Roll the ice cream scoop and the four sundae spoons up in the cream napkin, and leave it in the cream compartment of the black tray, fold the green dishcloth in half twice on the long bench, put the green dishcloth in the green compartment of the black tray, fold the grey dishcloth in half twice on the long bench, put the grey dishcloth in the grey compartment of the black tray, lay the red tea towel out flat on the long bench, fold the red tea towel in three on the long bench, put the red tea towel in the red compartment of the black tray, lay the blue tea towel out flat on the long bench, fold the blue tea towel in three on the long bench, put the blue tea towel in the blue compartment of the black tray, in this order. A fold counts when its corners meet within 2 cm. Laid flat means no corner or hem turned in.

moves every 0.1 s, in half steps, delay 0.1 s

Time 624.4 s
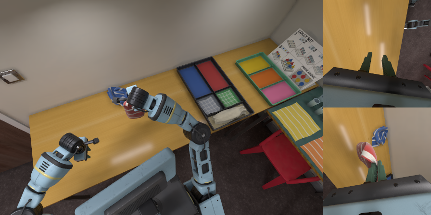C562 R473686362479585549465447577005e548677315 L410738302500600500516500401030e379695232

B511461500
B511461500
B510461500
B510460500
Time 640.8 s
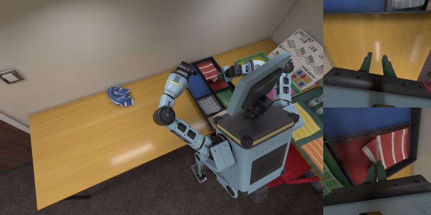C562 R625765461481588543464453581005e713711439 L542738410500600500517500401030e511695340

R510524480497500497500
R508524479497500497500
R506524479496500499500
R508522479
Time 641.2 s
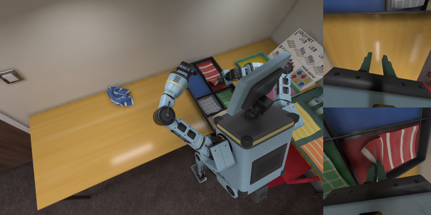C562 R627771457482590540463456582005e713714439 L542738410500600500517500401030e511695340

R507518483e503498499
R505514487498500499500e498498499
hold
hold
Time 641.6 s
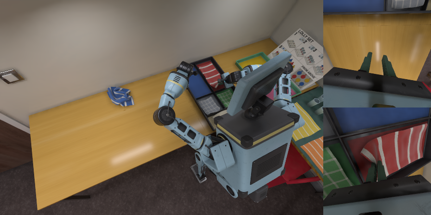C562 R629775453483590539463457582005e714714439 L542738410500600500517500401030e511695340

hold
hold
R501500503500500500515
R501500503500500500507
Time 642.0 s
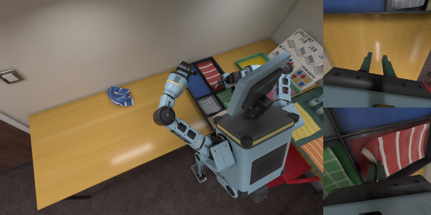C562 R629775453483591539463458583005e714714439 L542738410500600500517500401030e511695340

R499500504
R499498504
R499498502500500500506
R499498502500500500512
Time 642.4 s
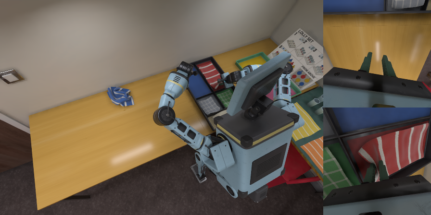C562 R629775454483591539463458583012e714714439 L542738410500600500517500401030e511695340

R499500504
R499498504
R501488498
R503478493
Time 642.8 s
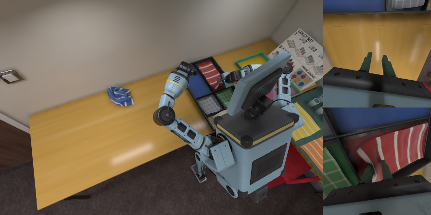C562 R628774454483591539463458583024e714714439 L542738410500600500517500401030e511695340

R505466487
R504458484500500500503
R501452486496500499500
R500452489491500496500
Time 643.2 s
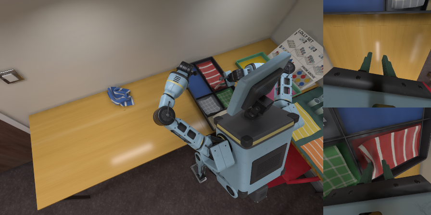C562 R629766451483591539463458583027e715711438 L542738410500600500517500401030e511695340

R496452494487500495500
R495454496487500495500e487470495
R493452497488500493500
R492452499488500493503
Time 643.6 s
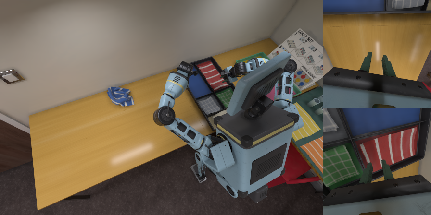C562 R629756450486594530462467586027e714706438 L542738410500600500517500401030e511695340

R492452499487500495500
R493452495487500495500
R495460496491500496500
R494472498493500497500
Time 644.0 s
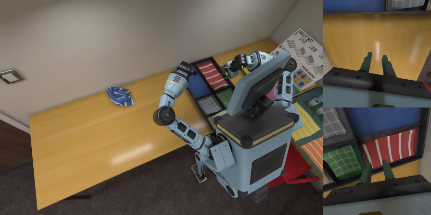C562 R627745449490597521460477589030e709701437 L542738410500600500517500401030e511695340

R498488499
hold
hold
hold
B500502500
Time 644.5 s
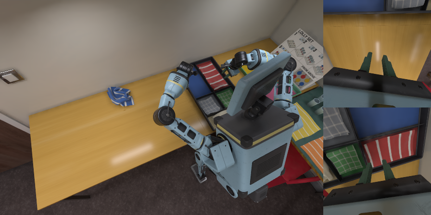C562 R626743449491598519460479589030e708700437 L542738410500600500517500401030e511695340

B500504500
B500507500
B500509500
B500510500
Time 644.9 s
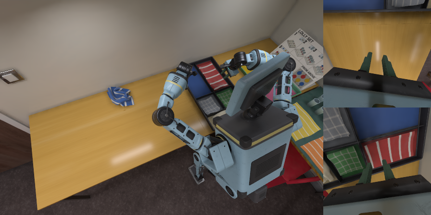C562 R625743448491598519460479589030e706700436 L540738409500600500517500401030e509695340

B500512500
B500514500
B500517499
B500519499
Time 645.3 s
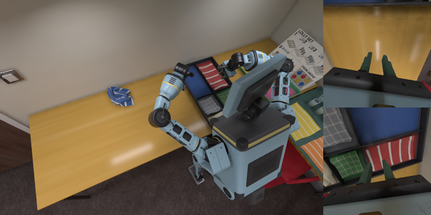C562 R620743446491598519460479589030e702700434 L535738407500600500517500401030e505695337

B500520500
B500522500
B500524500
B500526500
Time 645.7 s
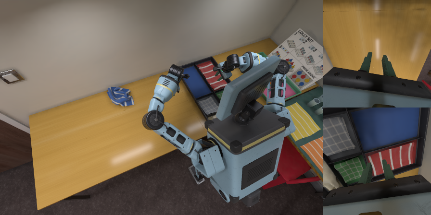C562 R612743442491598519460479589030e694700430 L527738403500600500517500401030e497695334

B500527500
B500528499
B500530499
B500532500
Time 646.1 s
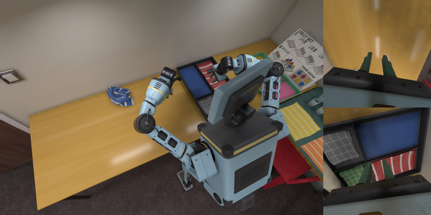C562 R601743437491598519460479589030e683700425 L516738398500600500517500401030e486695329

B500533500
B501534500
B501535499
B500536499
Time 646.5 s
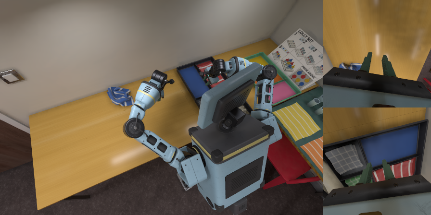C562 R587743431491598519460479589030e670700419 L502738392500600500517500401030e473695323

B500537500
B500538500
B500539499
B500540499
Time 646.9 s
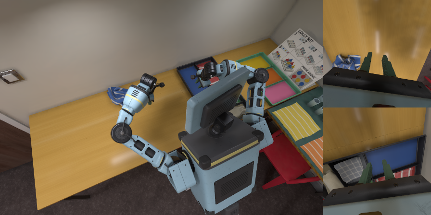C562 R573743424491598519461479590030e656700412 L488738385500600500517500401030e459695317

B500540500
B500540500
B500540499
B500540499
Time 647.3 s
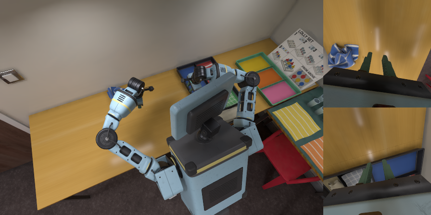C562 R557743417491598519461479590030e640700405 L472738378500600500516500401030e443695310

B500540500
B500541500
B500541499
B500540499
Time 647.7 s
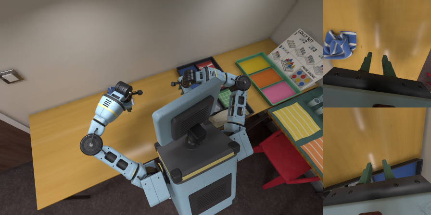C562 R541743410491598519461479590030e624700398 L456738371500600500516500401030e427695303

B500539500
B501539500
B501539499
B500538499
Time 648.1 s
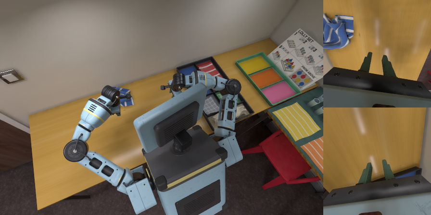C562 R526743403491598519461479590030e609700390 L441738364500600500516500401030e411695296

B500537500
B500536500
B500535500
B500533499
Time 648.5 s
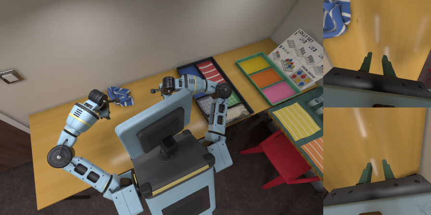C562 R511743396491598519461479590030e594700384 L426738358500600500516500401030e396695289

B500532499
B500531500
B500530500
B500528500
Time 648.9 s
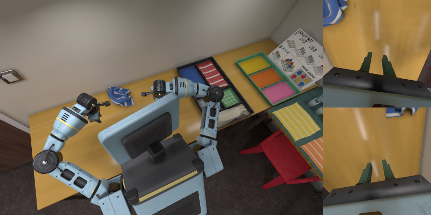C562 R498743390491598519461479590030e581700378 L413738352500600500516500401030e383695284

B500527500
B500525500
B500523499
B500522499
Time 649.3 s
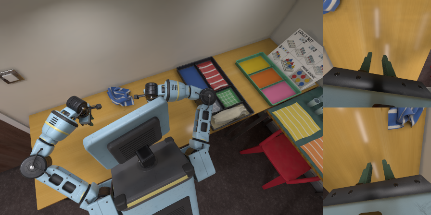C562 R488743386491598519461479590030e570700373 L403738348500600500516500401030e372695279

B500520500
B500518500
B500516500
B500514500
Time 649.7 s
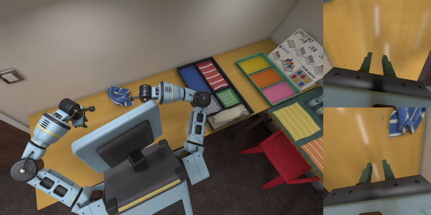C562 R480743382491598519461479590030e562700369 L395738344500600500516500401030e364695275

B500512500
B500509500
B500507500
B500506500
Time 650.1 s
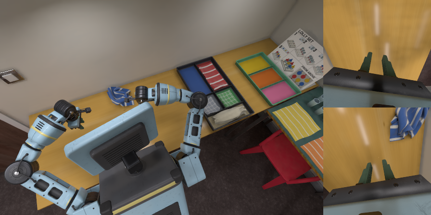C562 R476743380491598519461479590030e558700367 L391738342500600500516500401030e359695273

hold
hold
hold
hold
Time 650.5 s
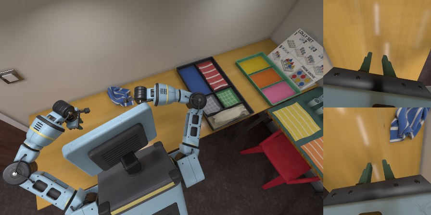C562 R475743380491598519461479590030e556700366 L390738342500600500516500401030e358695273

hold
hold
R493504508498500499500
R486510518496500499504
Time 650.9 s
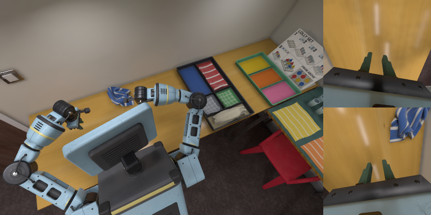C562 R475743380491598519461479590030e556700366 L390738342500600500516500401030e358695273

R477516527494498498500
R468518533493498495497
R463520535493500495500
R465522536493500497500
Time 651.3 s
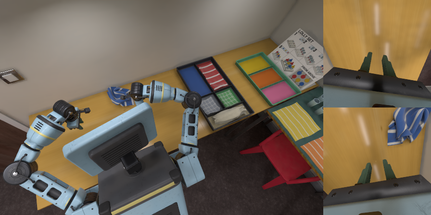C562 R469746386494599514460484590031e550702368 L390738342500600500516500401030e358695273

R467522534493498497500
R471524531493498497500
R475530531493500497500
R477536532493500497500
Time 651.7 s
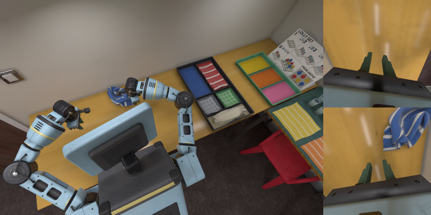C562 R462751393496600508459491591031e540705369 L390738342500600500516500401030e358695273

R479538533493500497500
R481540533493500497500
R485532527495500496500
R488522519497500497500
